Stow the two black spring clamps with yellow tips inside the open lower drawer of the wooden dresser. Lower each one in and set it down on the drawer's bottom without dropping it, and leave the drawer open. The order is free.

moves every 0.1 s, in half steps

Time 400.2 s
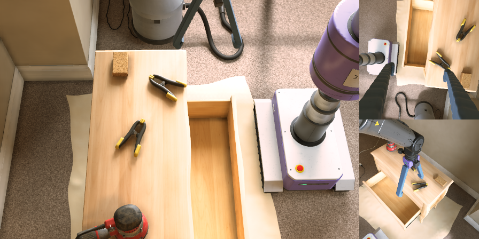C562 R534835510500600500400500498190e616659517

R500498500
R493504500500496500500
R482516497500490500500
R467528496500482500500
R458538495500472500480
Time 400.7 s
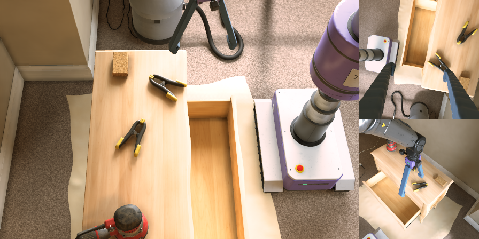C562 R529839509500600500401500487185e611662517

R453544495500466500500
R451546496499466503476
R453542495499464503500
R456540496499462503476
R456540496499464503500
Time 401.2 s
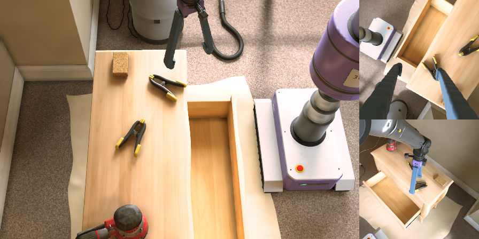C562 R516852508501600500411501454130e596674515

R456540496499464503476
R456538496499464503500
R455540494499464503500
R453542495499464503500
R451544496500464504500
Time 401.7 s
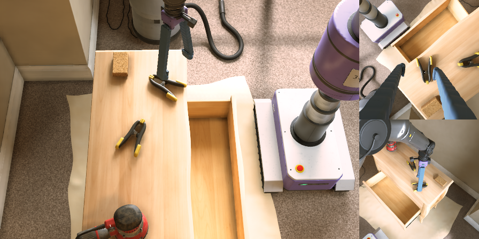C562 R503864507502600500432501427110e584686514

R449546495500466504500
R446546494499466503500
R451538496499474503500
R464530498498486504500
R480514498
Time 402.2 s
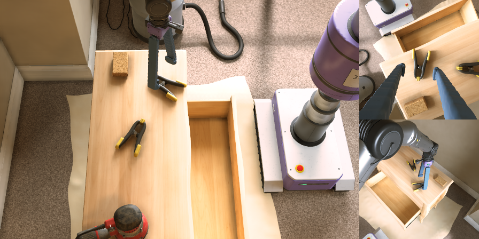C562 R491875505502600500451500413110e573700513

R491504501
hold
R502496499501500502500
hold
R500496500500500500486
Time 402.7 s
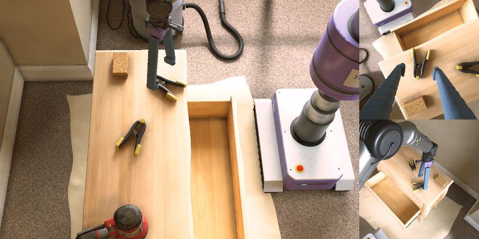C562 R491876505500600500451500413110e573700513

R500504500
R502516499500500500479
R502534496
R502548496
R502552499
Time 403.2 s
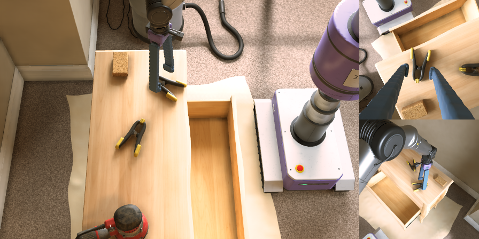C562 R491885505501600500451500413082e570705512

R500546500
R502538499
R502526499
R502514499
hold
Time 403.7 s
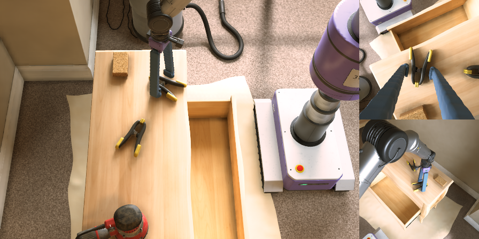C562 R491893504501600500451500413082e566710512

R500498500
R500496500500498500460
R500496500500498500460
R500498500500500500460
R500498500500500500460
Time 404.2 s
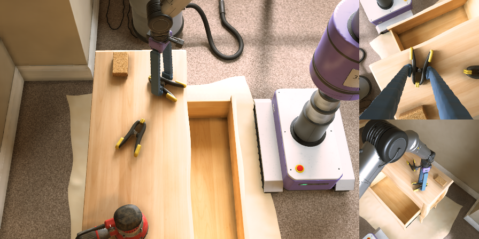C562 R491893504501600500451500413057e566710512

R501496502500500500490
R500486500498500501490
R500468500498500501490
R500444500
R500422500
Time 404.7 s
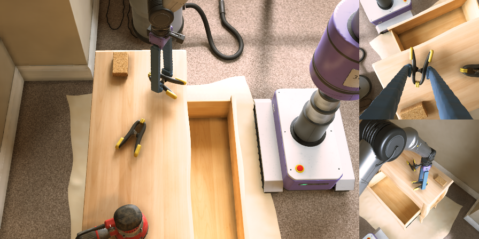C562 R491885504499600499451499413057e569706512

R498422501
R498440501
R500468500
R500484500
hold
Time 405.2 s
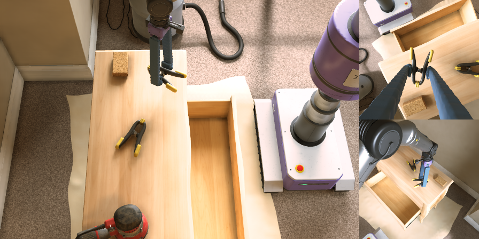C562 R491874504500600499451499413057e574699513

hold
hold
hold
hold
R500494500
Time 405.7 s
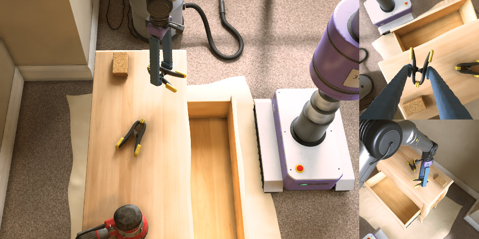C562 R491874504500600499451499413057e573699513

R500492500
hold
hold
R504496500
R521496497500504500500
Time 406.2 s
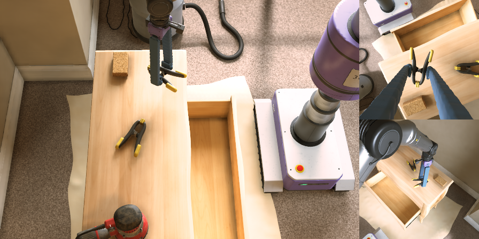C562 R491874504500600499451499413057e574699513

R542494492500508500500
R569494488502512499500
R591492482502516499500
R604492476501520497500
R609492476500522496500
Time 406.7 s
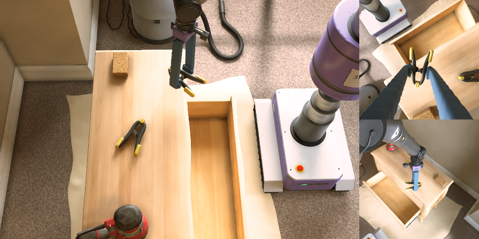C562 R514873499498600500439499421057e584687509

R606500475500524496500
R604508476500526496500
R601526479500528496500
R596546479500528496500
R577566481498528497500
